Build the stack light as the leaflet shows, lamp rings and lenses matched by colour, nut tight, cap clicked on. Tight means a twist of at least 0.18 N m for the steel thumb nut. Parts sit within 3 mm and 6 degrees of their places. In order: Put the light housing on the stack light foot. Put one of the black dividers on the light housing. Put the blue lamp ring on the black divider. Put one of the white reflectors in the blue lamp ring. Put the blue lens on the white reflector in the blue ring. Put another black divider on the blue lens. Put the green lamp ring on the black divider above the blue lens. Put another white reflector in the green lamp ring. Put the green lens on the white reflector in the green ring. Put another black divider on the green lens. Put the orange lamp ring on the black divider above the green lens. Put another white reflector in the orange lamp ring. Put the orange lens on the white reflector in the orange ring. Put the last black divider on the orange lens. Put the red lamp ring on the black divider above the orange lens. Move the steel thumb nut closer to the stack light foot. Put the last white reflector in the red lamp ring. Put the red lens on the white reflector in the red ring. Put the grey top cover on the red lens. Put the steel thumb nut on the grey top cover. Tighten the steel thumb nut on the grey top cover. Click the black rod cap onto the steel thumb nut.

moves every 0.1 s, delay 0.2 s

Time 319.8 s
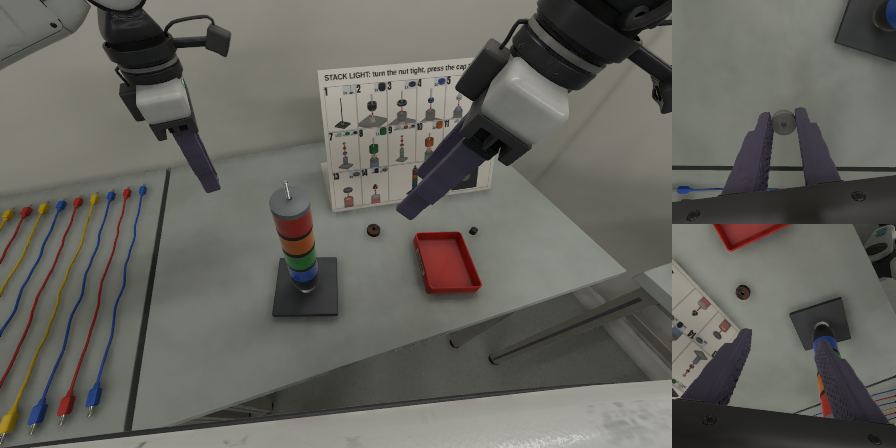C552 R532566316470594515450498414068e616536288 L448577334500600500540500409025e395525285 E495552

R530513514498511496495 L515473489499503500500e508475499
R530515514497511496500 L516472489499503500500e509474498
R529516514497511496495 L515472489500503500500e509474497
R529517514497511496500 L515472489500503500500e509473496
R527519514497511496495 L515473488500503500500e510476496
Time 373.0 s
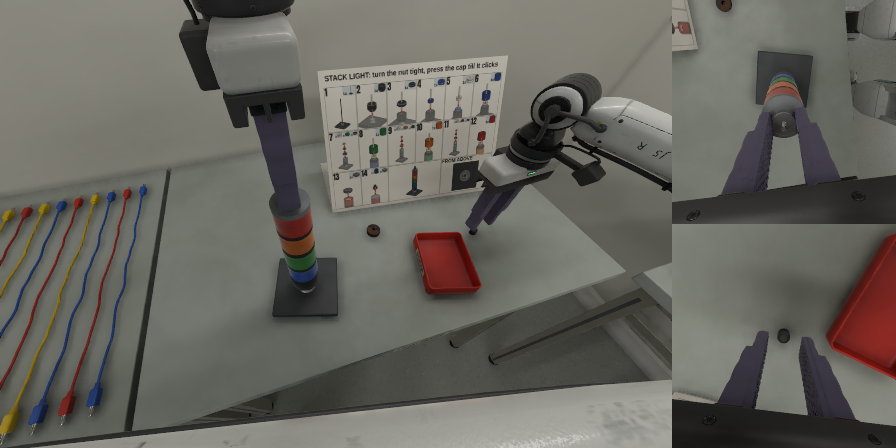C552 R582615339499600500406499465034e624549278 L487557306501600500523499403025e417514293 E495552

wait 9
L500500500500500500496
hold
hold
hold
L500500500500500500496
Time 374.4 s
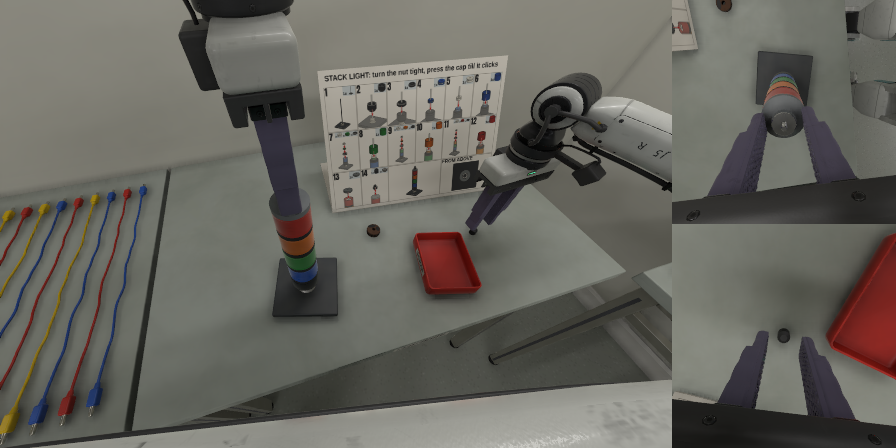C552 R582614339499600500406499465034e624549278 L487557306501600499523499403035e416514293 E495552

hold
L500500500500500500496
hold
L500500500500500500496
hold
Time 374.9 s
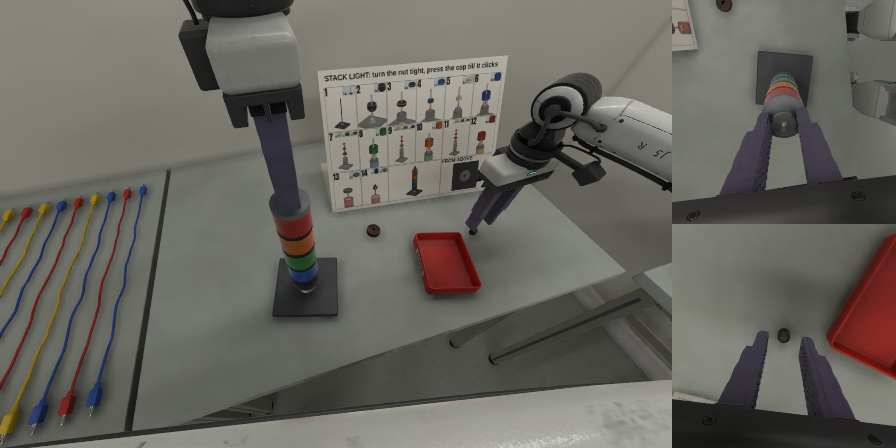C552 R582614339499600500406499465034e624549278 L487557306501600499523499403027e416514293 E495552

L500500500500500500496
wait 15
L500500500500503500500
L500500500500509500500
L500500500500514500500
L500500500500515500500
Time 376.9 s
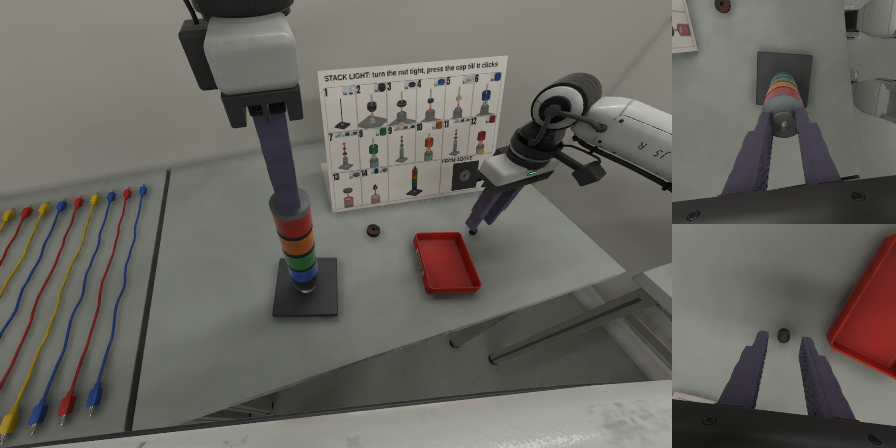C552 R582614339499600500406499465034e624549278 L487557306501600499517499401025e417514293 E495552

L500500500500515500500
L500500500500515500500
L500500500500515500500
L500500500500515500500
L500500500500515500500
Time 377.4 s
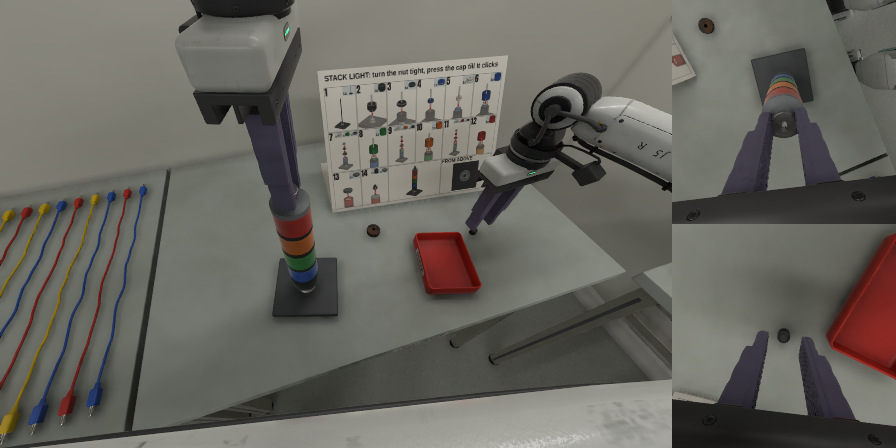C552 R582614339499600500406499465034e624549278 L487557306501600499487499401025e417516294 E495552

L500500500500515500500
L500500500500515500500
L500500500500515500500
L500500500500515500500
L500500500501514500500
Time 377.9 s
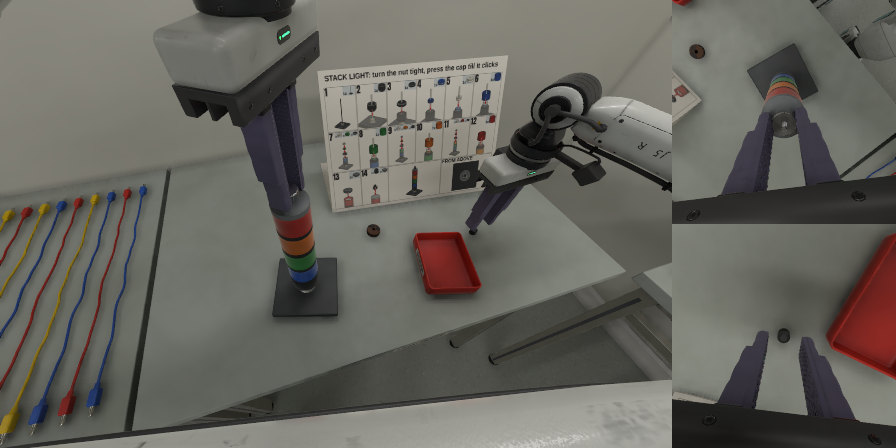C552 R582614339499600500406499465034e624549278 L487557306501600499459499409025e418518295 E495552

L500500500501514500500
L500500500500515500500
L501500500500515499500
L501500500500515499500
L500500500500512500500
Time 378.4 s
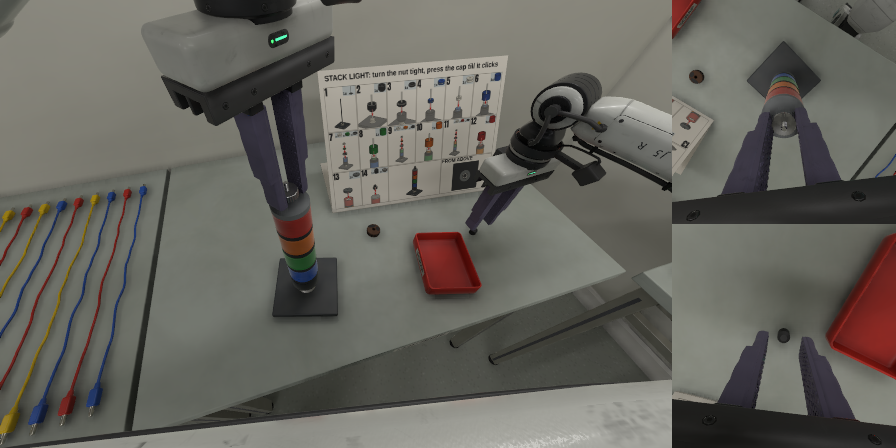C552 R582614339499600500406499465034e624549278 L487557306501600499435500424025e419520296 E495552

L500500500500506500500
hold
hold
L501500500500507500500
L501500500500522500500
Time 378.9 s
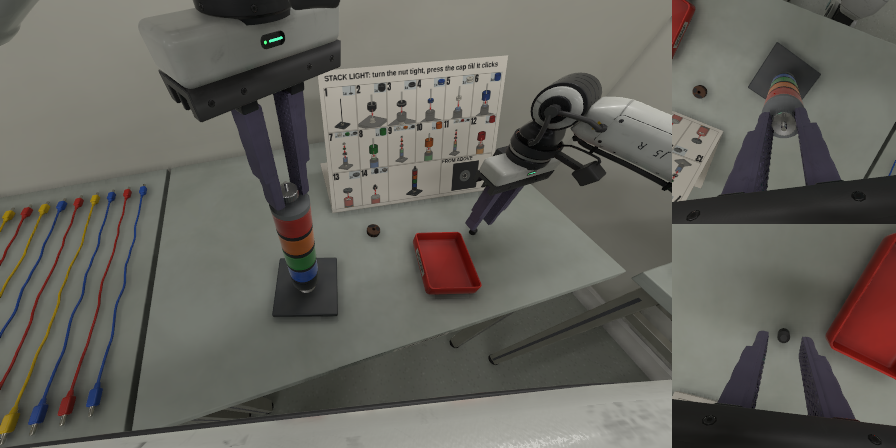C552 R582614339499600500406499465034e624549278 L487557306501600499427500432025e419521296 E495552

L501500500500534500500
L500500500500537499500
L500500500500537499500
L500500500501538499500
L500500500501538499500
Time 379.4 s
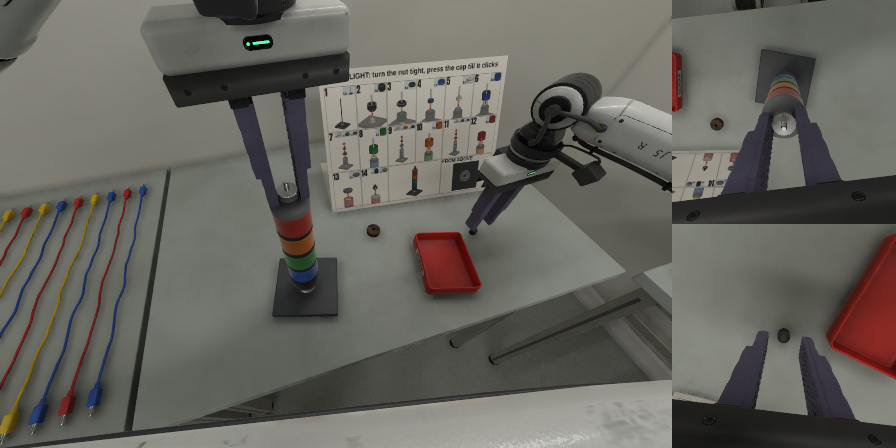C552 R582614339499600500406499465034e624549278 L487557306501600499401500484025e421524297 E495552

L500500500500538500500
L500500500500538500500
L500500500500537499500
L500500500500537499500
L500500500500538500500
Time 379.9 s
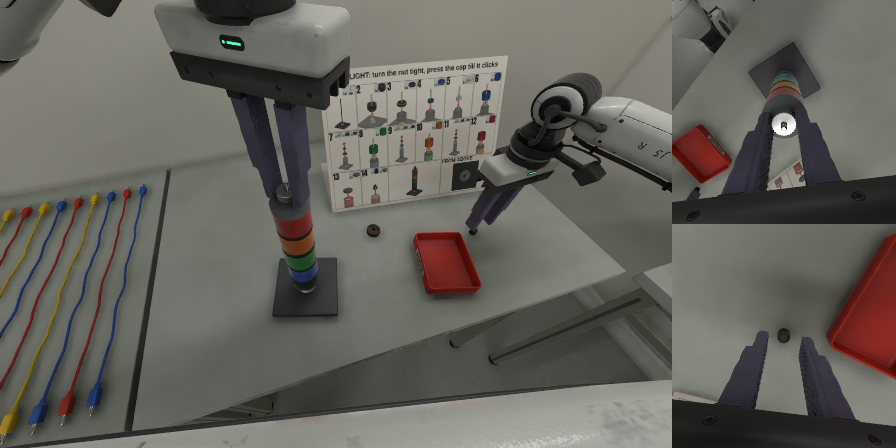C552 R582614339499600500406499465034e624549278 L487557306501600499412501548025e421523297 E495552

L500500500500531500500
L500500500500515500500
hold
hold
L500500500500500500514
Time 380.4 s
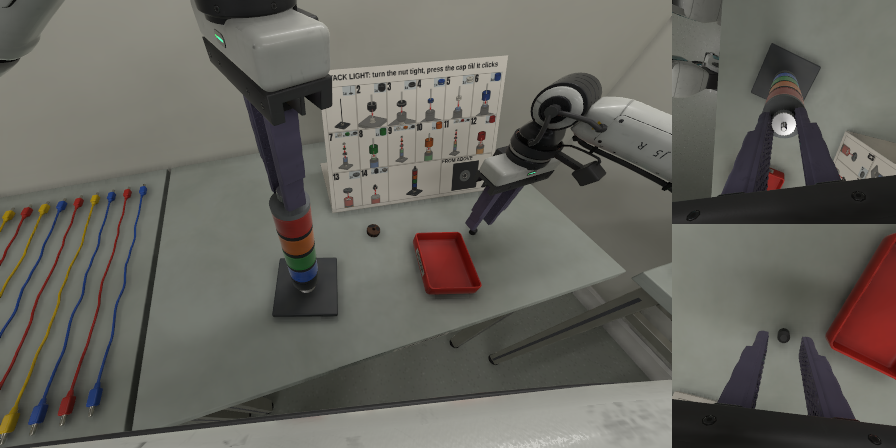C552 R582614339499600500406499465034e624549278 L487557306500600499445501584025e421523297 E495552

hold
hold
hold
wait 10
L500500500500494500500
L500500500500482500500
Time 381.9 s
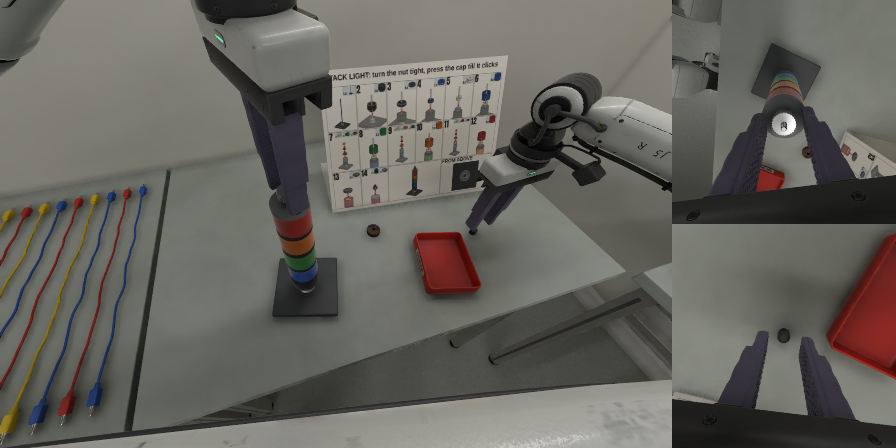C552 R582614339499600500406499465034e624549278 L487557306500600499445501584039e421523297 E495552

L500500500500473500500
L500500500500470500500
L500500500500470500500
L500500500499470500500
L500500500499470500500
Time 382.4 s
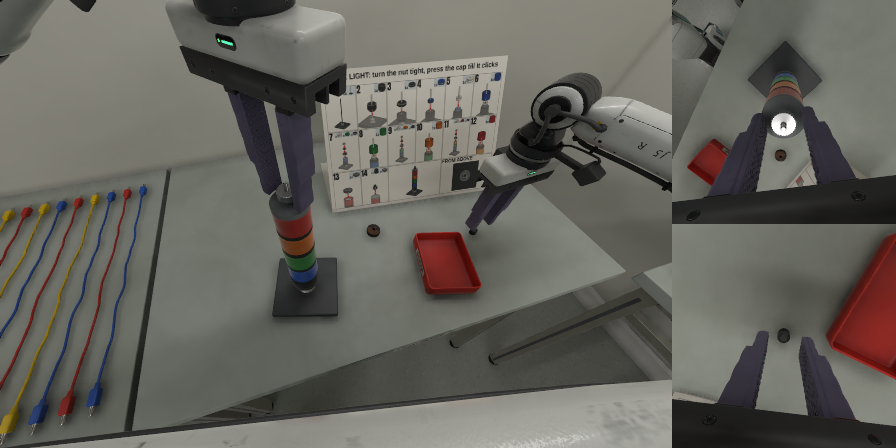C552 R582614339499600500406499465034e624549278 L487557306501600499416501554039e420522296 E495552

L500500500500470501500
L500500499500470501500
L501500499500470500500
L500500500500470500500
L500499501500471500500
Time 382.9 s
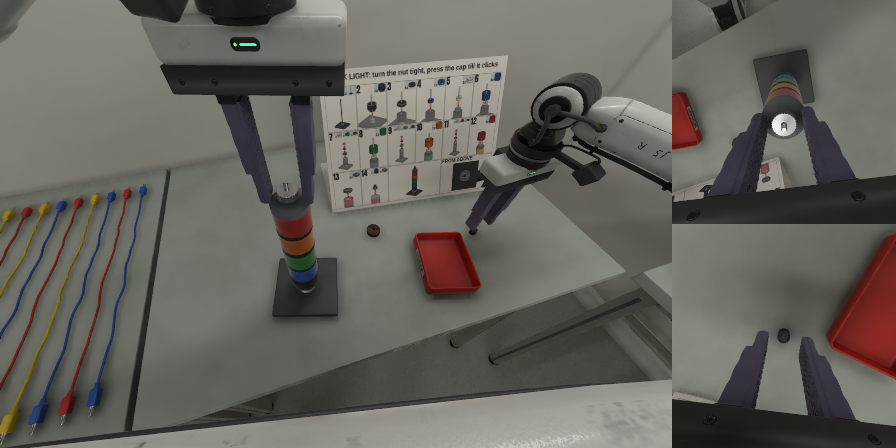C552 R582615339499600500406499465034e624549278 L487558306501600499400501493039e419520295 E495552

L500499500500471500500
L500500500500470500500
L500501500499470500500
L500500500499470500500
L500500500500470500500
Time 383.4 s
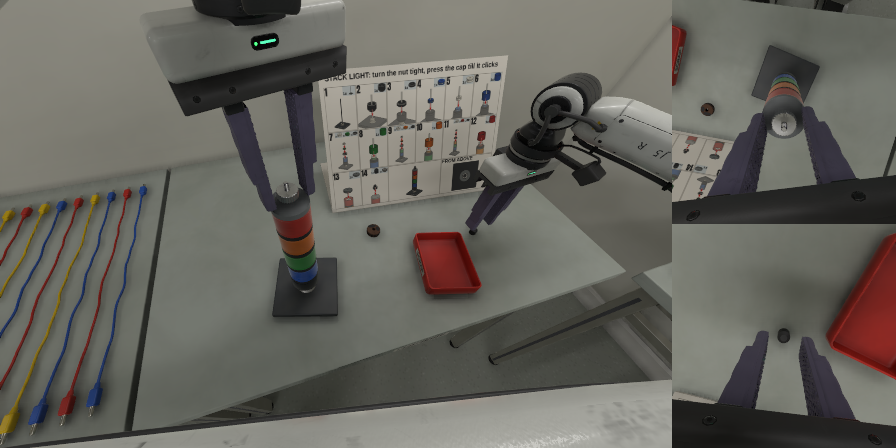C552 R582614339499600500406499465034e624549278 L487557306501600499420500440039e418517295 E495552

L500500500500470500500
L500500500500470501500
L500500500500470501500
L500500500500470500500
L500500500499470500500
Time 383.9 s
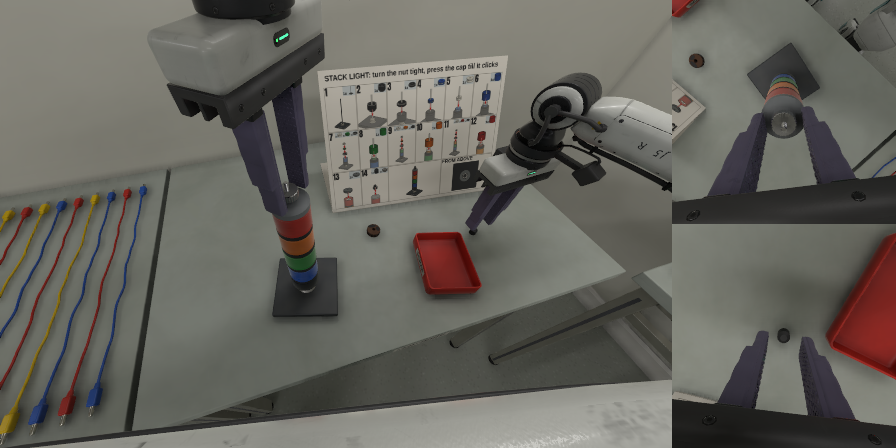C552 R582615339499600500406499465034e624549278 L487557306501600500466500406039e417514294 E495552

L500500500499470500500
L500500500500470500500
L500500500500470500500
L500500500500470500500
L500499500500470500500
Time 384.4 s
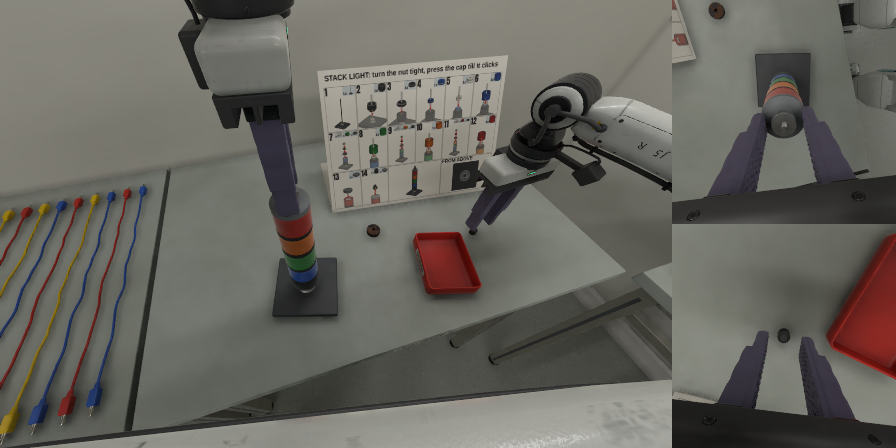C552 R582614339499600500406499465034e624549278 L487557306501600500518499402039e416512293 E495552

L500499500500476500500
L500500500499489500500
hold
L501501500500500500500
L501500500
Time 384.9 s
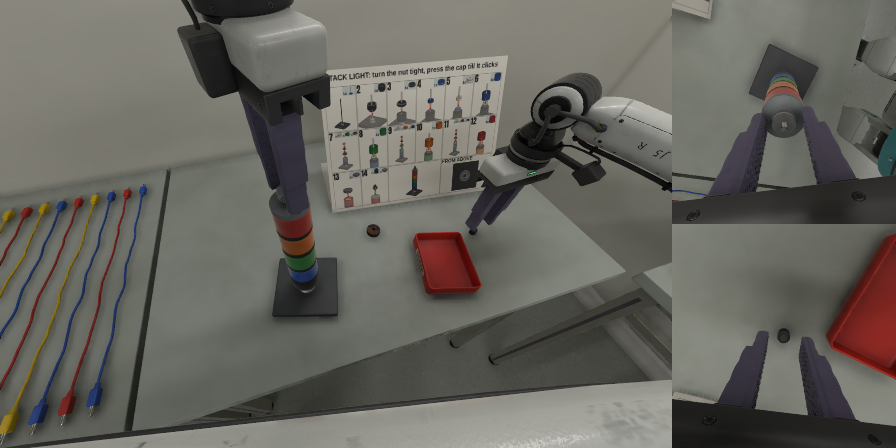C552 R582614339499600500406499465034e624549278 L487557306501600499555499416039e416510292 E495552

hold
hold
hold
L500500500500500500496
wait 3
L500500500500500500496
hold
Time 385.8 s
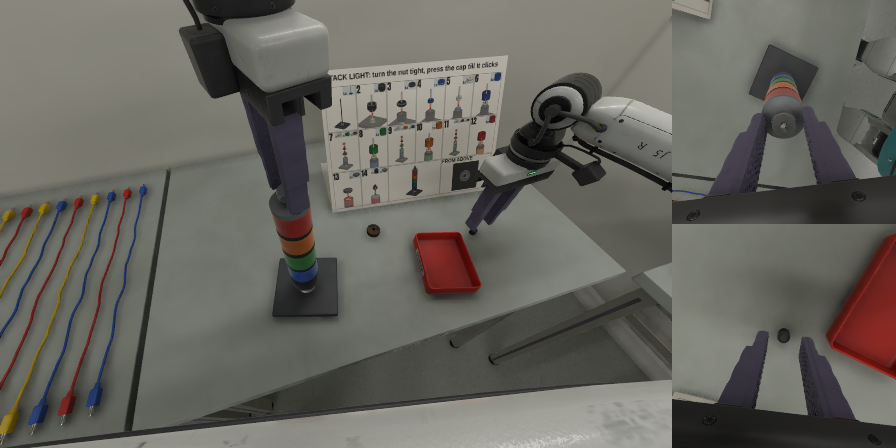C552 R582614339499600500406499465034e624549278 L487557306501600500555499416035e416510292 E495552

L500500500500500500496
hold
L500500500500500500496
hold
L500500500500500500496
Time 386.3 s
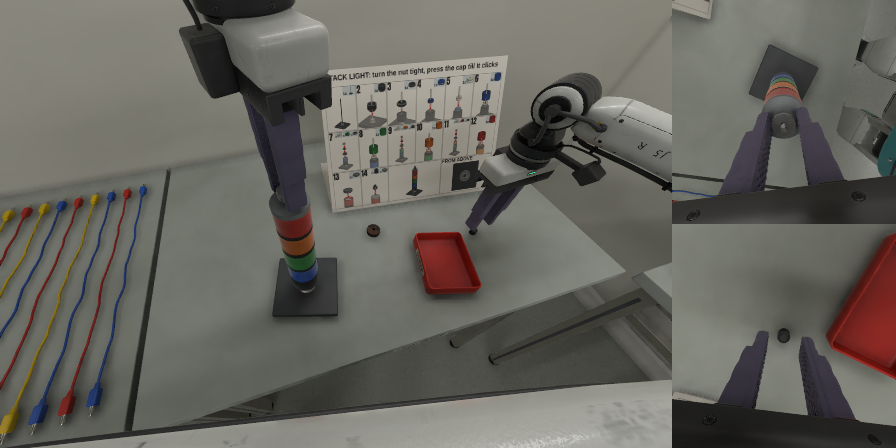C552 R582614339499600500406499465034e624549278 L487557306501600500555499416025e416510292 E495552

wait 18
L500500500500508500500
L500500500500523500500
L500500500500534500500
L500500500500538500500
L500500500500539499500
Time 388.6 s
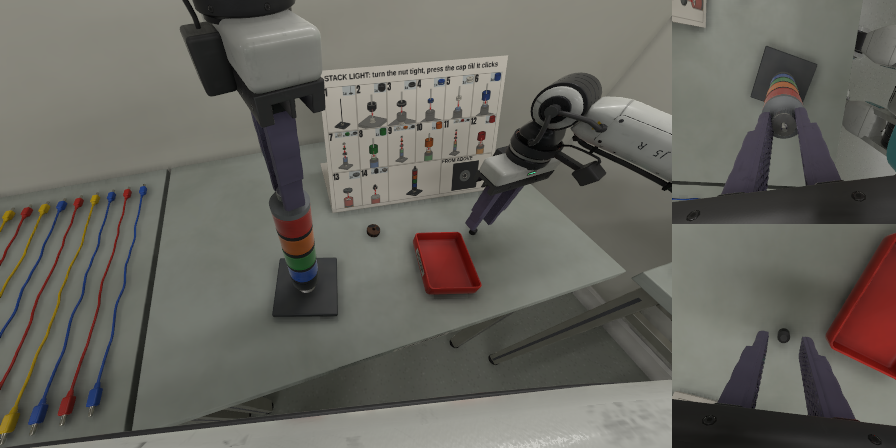C552 R582614339499600500406499465034e624549278 L487557306501600499534499406025e416512293 E495552

L500500500500539499500
L500500500501539500500
L500500500501539500500
L500500500500538499500
L500500500500538499500
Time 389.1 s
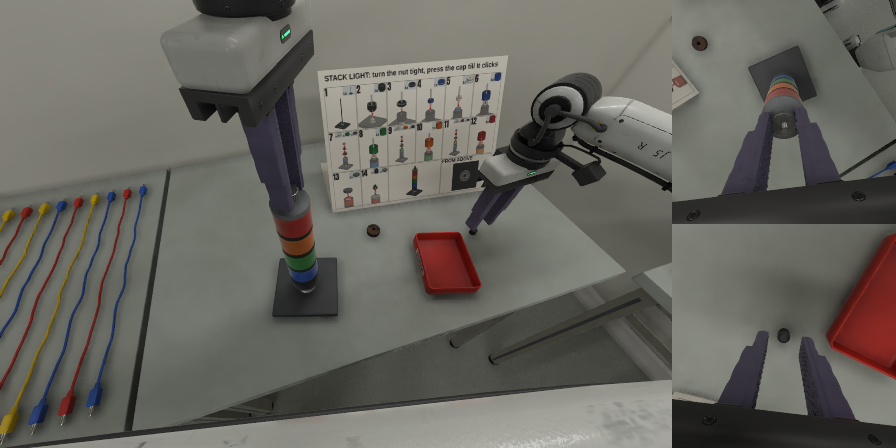C552 R582614339499600500406499465034e624549278 L487557306501600499467499406025e418517294 E495552

L500500500501539500500
L500500500501539500500
L500500500500539499500
L500500500500539499500
L500500500500539499500
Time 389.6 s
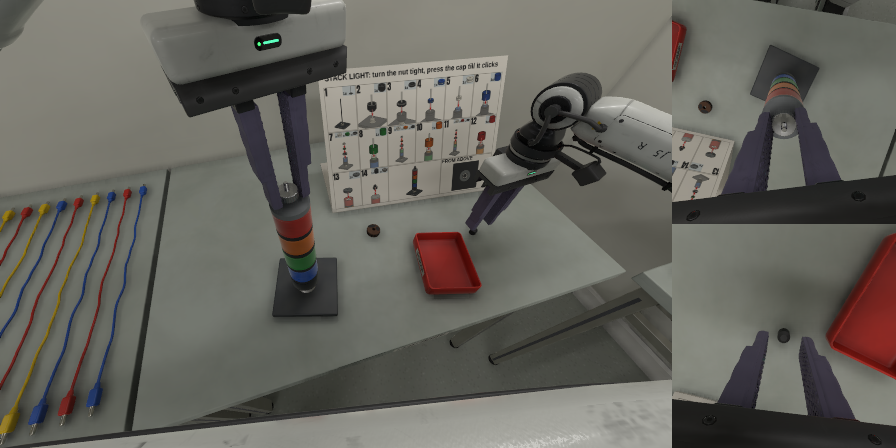C552 R582614339499600500406499465034e624549278 L487557306500600499409500460025e420522296 E495552

L500500500501538499500
L500500500501538499500
L500500500500539500500
L500500500500539500500
L500500500500539499500
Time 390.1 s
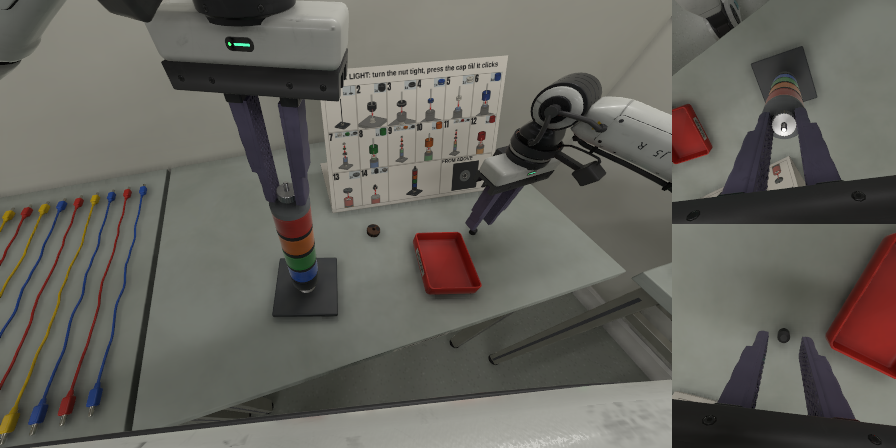C552 R582614339499600500406499465034e624549278 L487557306500600499405501532025e421523297 E495552

L500500500500539499500
L500500500500531499500
L500500500500515500500
L500500500500504500500
hold
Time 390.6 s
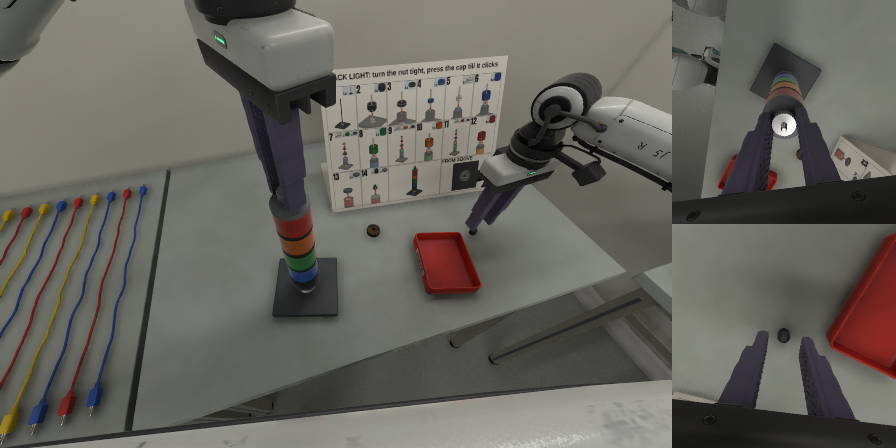C552 R582615339499600500406499465034e624549278 L487557306500600499444501583025e421523297 E495552

hold
L500500500500500500515
L500500500500500500514
hold
hold
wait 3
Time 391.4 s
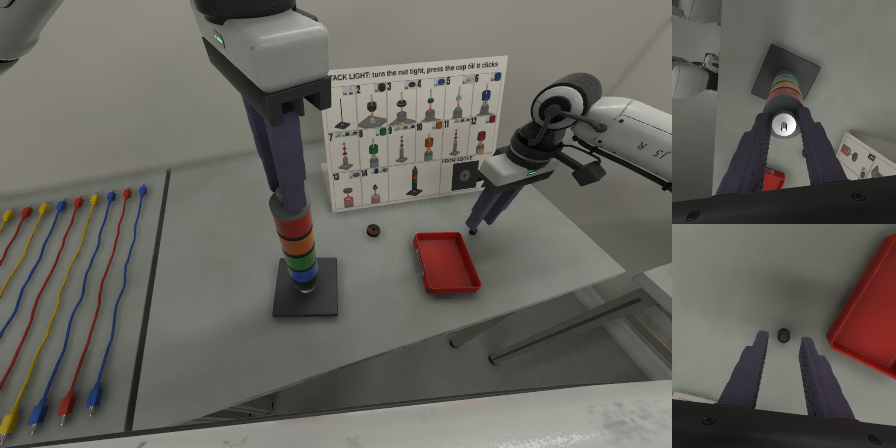C552 R582614339499600500406499465034e624549278 L487557306500600499446501584039e421523297 E495552

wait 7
L500500500500494500500
L500500500500482500500
L500500500500473500500
L500500500500470500500
L501500500500470500500
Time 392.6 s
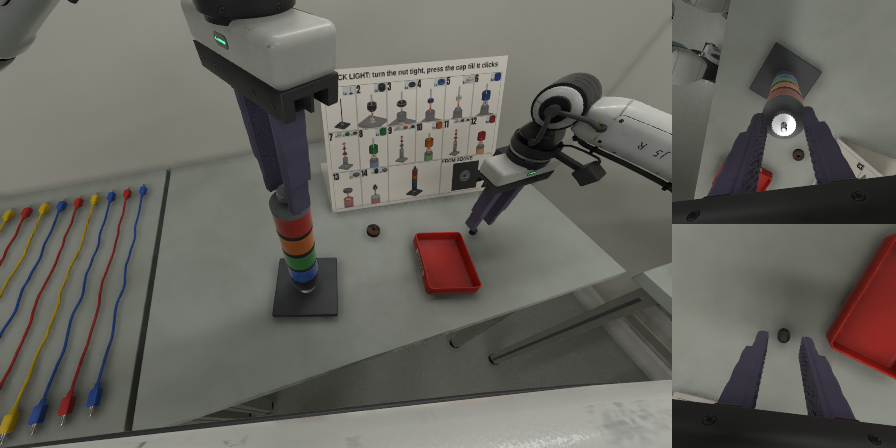C552 R582614339499600500406499465034e624549278 L487557306500600499427501568039e420523296 E495552

L501500500499470500500
L500500500499470500500
L500500500500470501500
L500500500500470501500
L500500500500470500500
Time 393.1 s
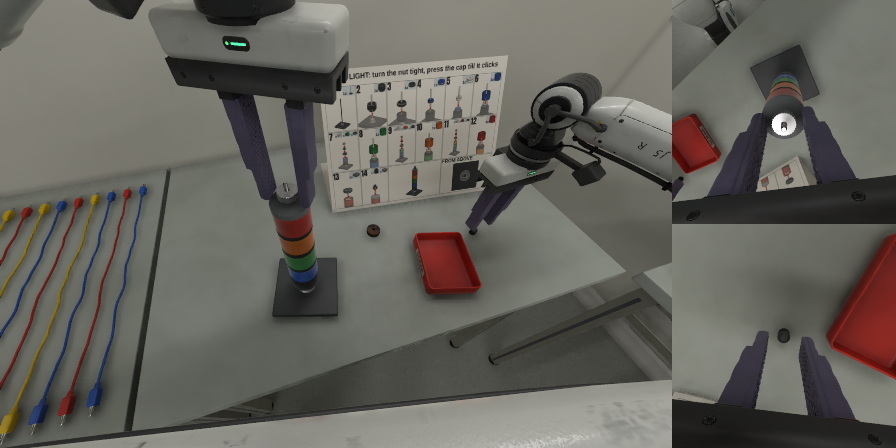C552 R582614339499600500406499465034e624549278 L487558306500600499401501517039e419520296 E495552

L500500500500470500500
L500499500500471500500
L500499500500470500500
L500500500500470500500
L500501500500470500500
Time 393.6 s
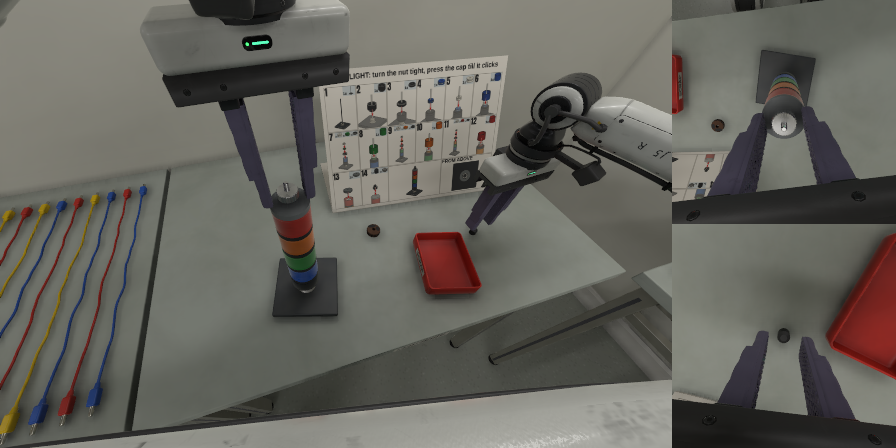C552 R582615339499600500406499465034e624549278 L487557306501600499406500466039e418519295 E495552

L500500500499470500500
L500500500499470500500
L500500500500470500500
L500500500500470501500
L500500500500470501500
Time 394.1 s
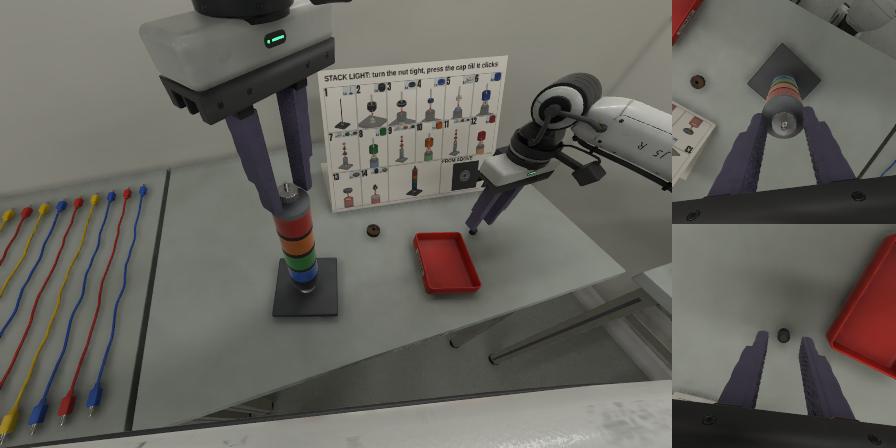C552 R582615339499600500406499465034e624549278 L487558306501600499446500416039e417516294 E495552

L500500500500470500500
L500500500499470500500
L500500500499471500500
L500500501500471500500
L500500501500470500500
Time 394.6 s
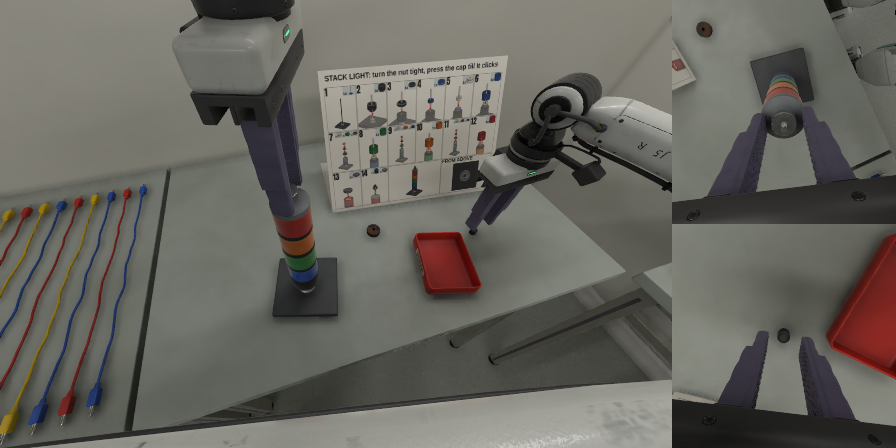C552 R582614339499600500406499465034e624549278 L487558306501600499495499400039e417514293 E495552

L500500500500470500500
L500499499500470500500
L500500499500476500500
L500500500500488500500
hold
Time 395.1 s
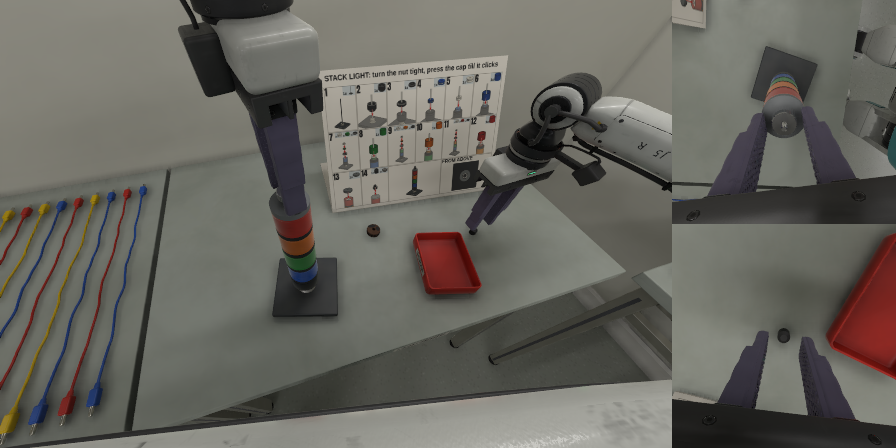C552 R582614339499600500406499465034e624549278 L487557306501600500552499415039e415510292 E495552

hold
L501500500
hold
hold
hold
L500500500500500500496
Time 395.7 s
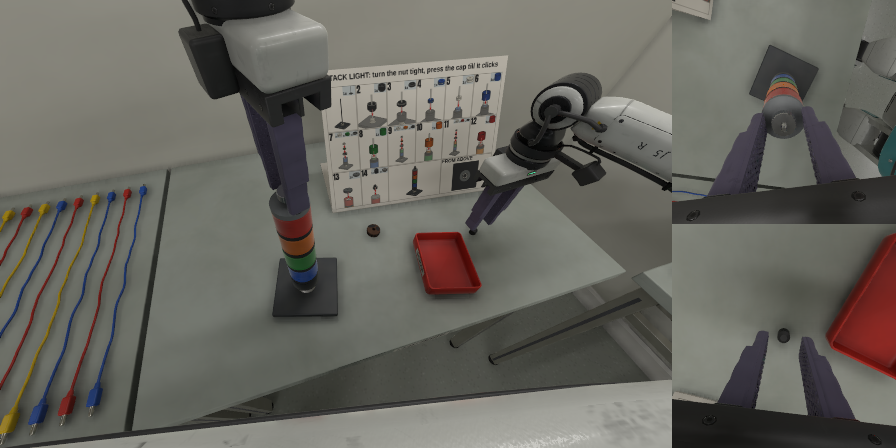C552 R582614339499600500406499465034e624549278 L487557306501600500554499416039e416510292 E495552

hold
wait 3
L500500500500500500496
hold
L500500500500500500496
hold
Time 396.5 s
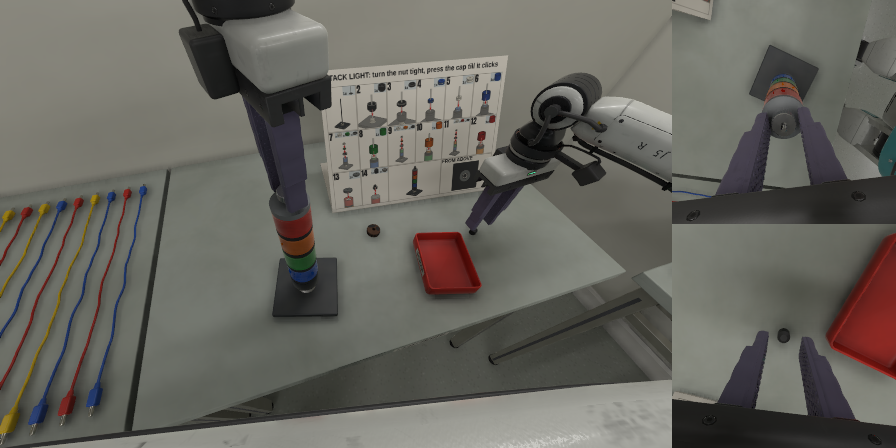C552 R582614339499600500406499465034e624549278 L487557306501600500554499416031e416510292 E495552

L500500500500500500496
hold
L500500500499500500496
hold
L500500500500500500500
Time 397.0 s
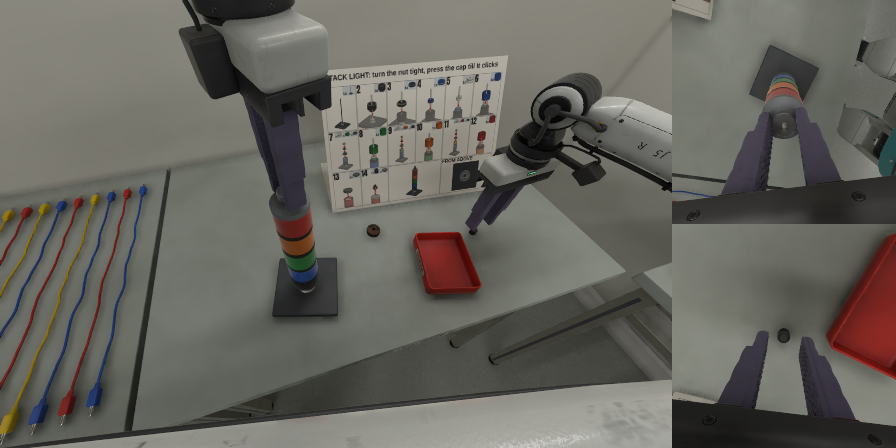C552 R582614339499600500406499465034e624549278 L487557306501600500554499416025e416510292 E495552

hold
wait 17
L500500500500508500500
L500500500500523500500
L500500499500535500500
L500500499501538500500
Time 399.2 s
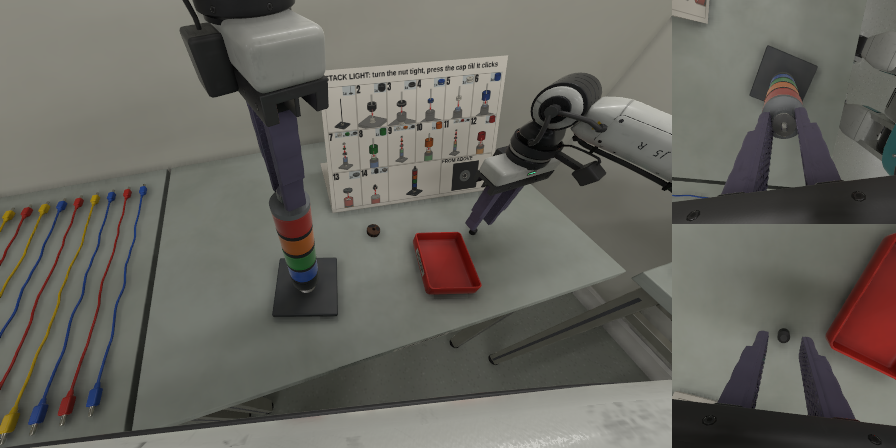C552 R582614339499600500406499465034e624549278 L487557306501600499540499408025e416511292 E495552

L500500499501538499500
L500500500500539499500
L500500500500539500500
L500500500500539500500
L500500500500539500500
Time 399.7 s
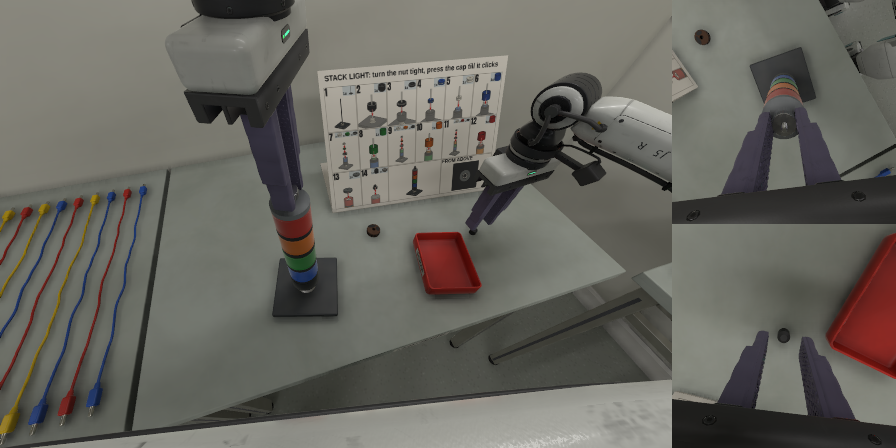C552 R582614339499600500406499465034e624549278 L487557306501600499467500406025e418517294 E495552

L500500500500538500500
L500500500500538499500
L500500500500539499500
L500500500501539499500
L500500500501539499500
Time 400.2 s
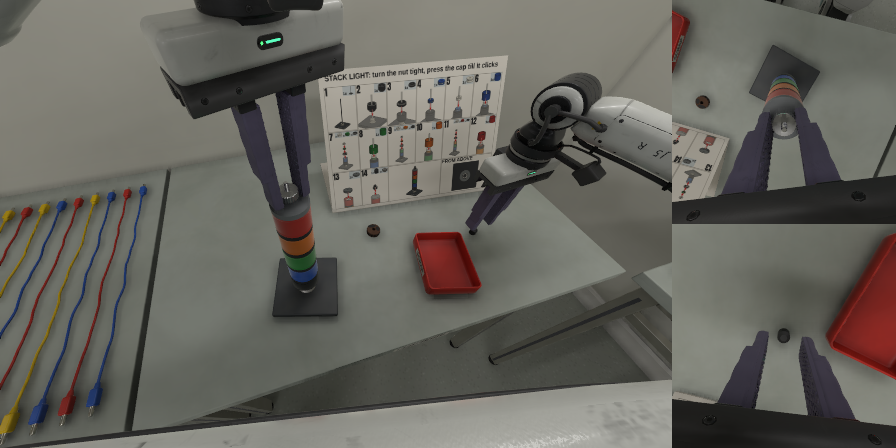C552 R582614339499600500406499465034e624549278 L487557306501600498412500453025e420522296 E495552

L500500500501539499500
L500500500500539500500
L500500500500538500500
L500500500500538499500
L500500500500539499500
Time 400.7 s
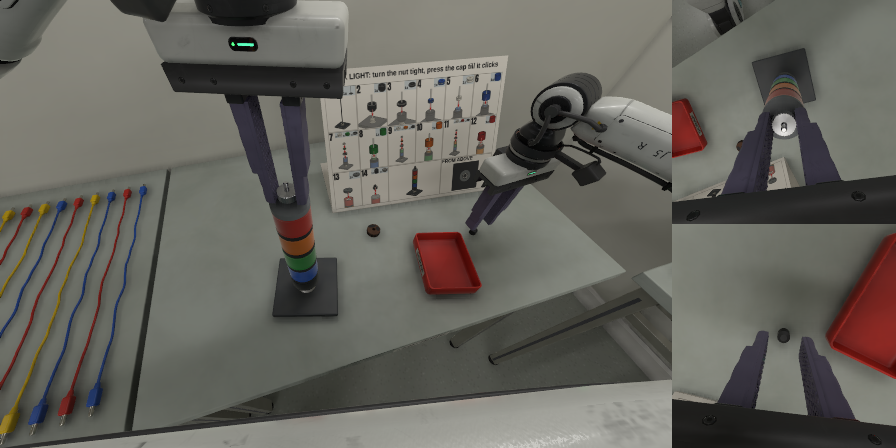C552 R582614339499600500406499465034e624549278 L487557306500600499403501525025e421523297 E495552

L500500500500539499500
L500500500500539499500
L500500500500531499500
L500500500500515499500
L500500500500504500500
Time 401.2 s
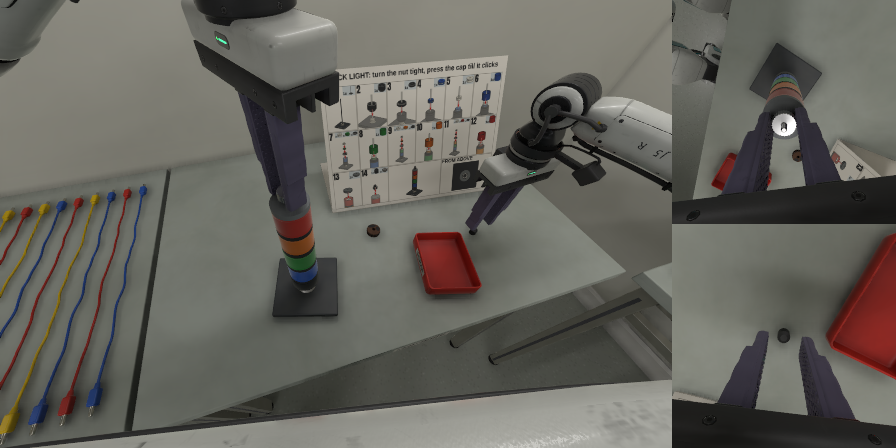C552 R582615339499600500406499465034e624549278 L487557306500600499443501582025e421523297 E495552

hold
hold
L500500500500500500515
L500500500500500500514
hold
hold
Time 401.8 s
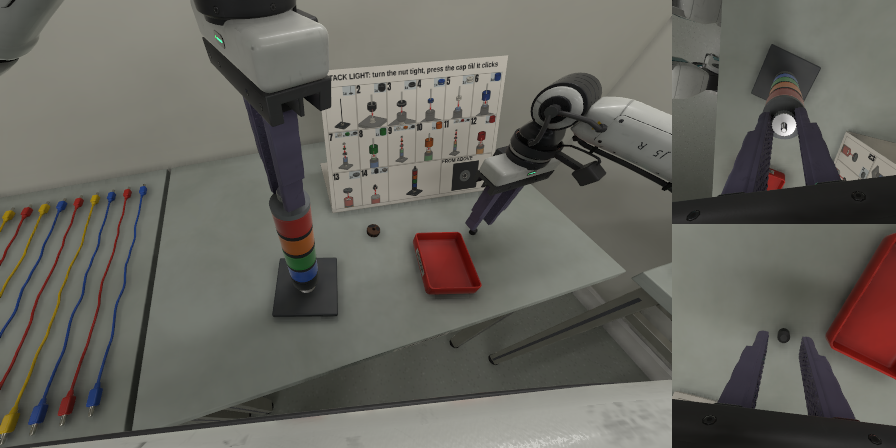C552 R582614339499600500406499465034e624549278 L487557306500600499446501584033e421523297 E495552

hold
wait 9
L500500500500494500500
L500500500500482500500
L500500500500473500500
L500500500500470500500
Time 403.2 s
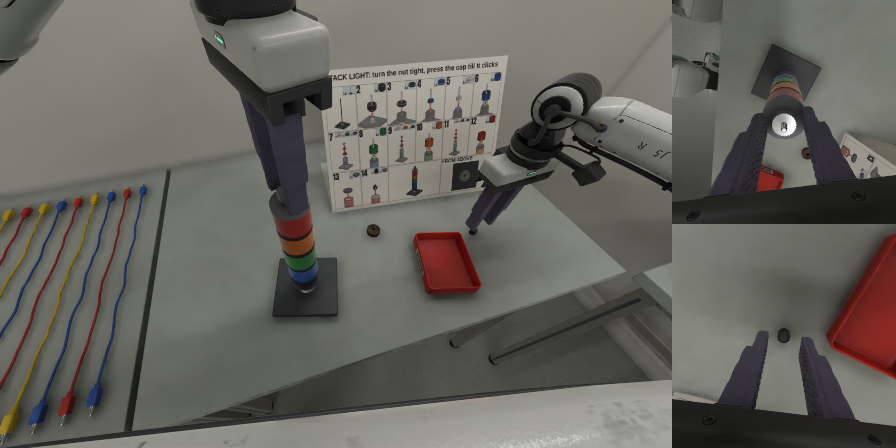C552 R582614339499600500406499465034e624549278 L487558306500600499439501580039e420523297 E495552

L501500500500470500500
L501500500499470500500
L500500500499470500500
L500500501500470501500
L500500500500470501500
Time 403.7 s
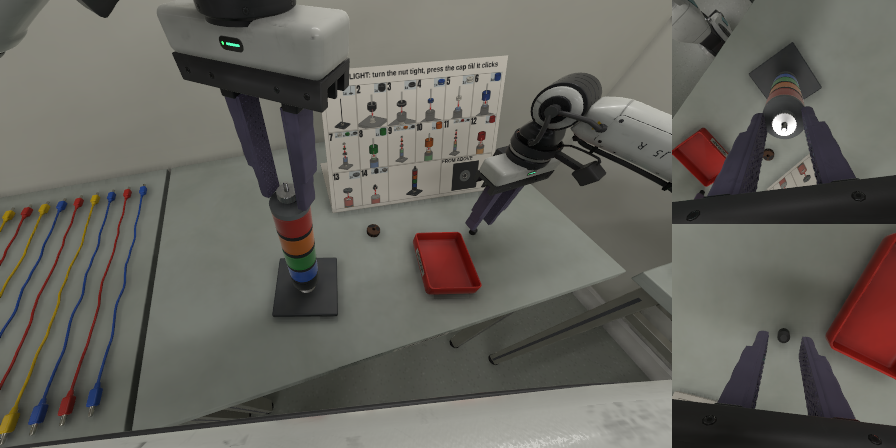C552 R582615339499600500406499465034e624549278 L487558306501600498406501534039e419521296 E495552

L500500500500470500500
L500500500500470500500
L500499500500470500500
L500499500500471500500
L500500500500471500500
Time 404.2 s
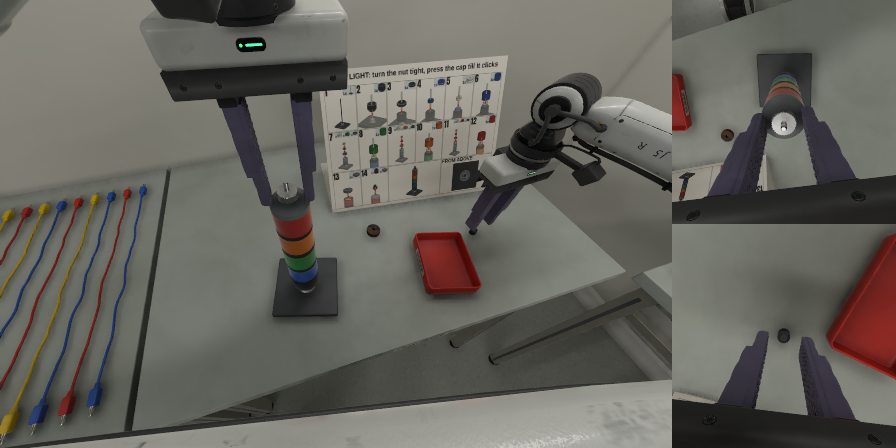C552 R582614339499600500406499465034e624549278 L487558306501600499403500476039e418519295 E495552

L500501500500470500500
L500500500499470500500
L500500500499470500500
L500500500500470500500
L500500500500470501500
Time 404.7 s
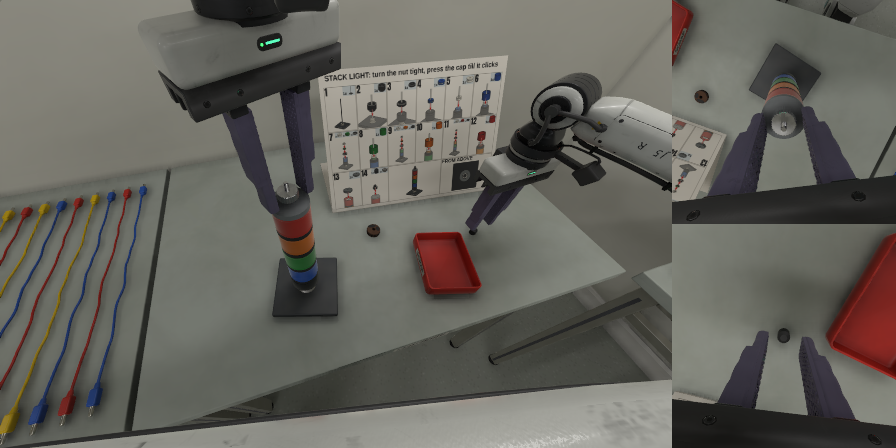C552 R582614339499600500406499465034e624549278 L487557306502600499431500427039e417516294 E495552

L500500500500470501500
L501500500500470500500
L500500500499470500500
L500500500499470500500
L500500501500470500500
